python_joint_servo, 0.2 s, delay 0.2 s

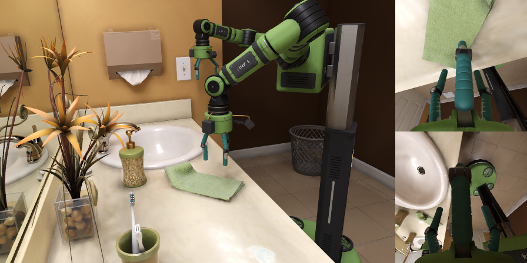R joints 95 3 -78 70 -89 103 -111, 496 42 1054, 0 0 -100, 0 -100 0, 102. L joints 49 124 -84 120 95 -54 48, 189 524 889, 0 0 -100, 78 -62 0, 70. Torso joints 725. Camera -198 1319 1272, 48 -82 -32, -87 -49 -4
right.servo_j([1.666, 0.046, -1.361, 1.230, -1.551, 1.805, -1.946])
right.gripper.move(0.102)
left.servo_j([0.860, 2.156, -1.473, 2.101, 1.658, -0.941, 0.835])
left.gripper.move(0.070)
torso.move(0.725)

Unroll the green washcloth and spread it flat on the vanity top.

right.servo_j([1.666, 0.042, -1.362, 1.221, -1.552, 1.804, -1.951])
left.servo_j([0.888, 2.343, -1.612, 2.168, 1.690, -0.863, 0.735])
